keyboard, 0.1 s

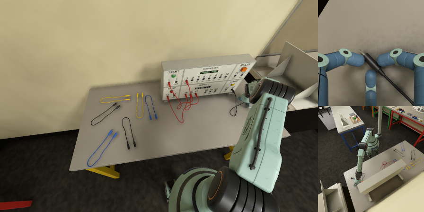R 694 756 587, 45 85 27, -73 52 -43, 23, tips 0 -20 132, 17 9 132, -16 9 132. Base. Head -9 54. Camera 762, 0 81 58, 100 0 0

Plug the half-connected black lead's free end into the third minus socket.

> f1
